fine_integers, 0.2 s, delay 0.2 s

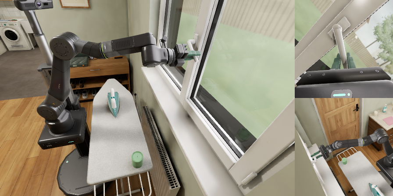R 264 773 1478, 0 100 -2, 58 1 82, 19. Camera 811 384 1704, -76 22 -62, 25 97 4
26375,77306,147781,-5985,-18875,-18546,1855

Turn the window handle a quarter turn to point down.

21636,77737,144209,-9428,-15652,-14870,0
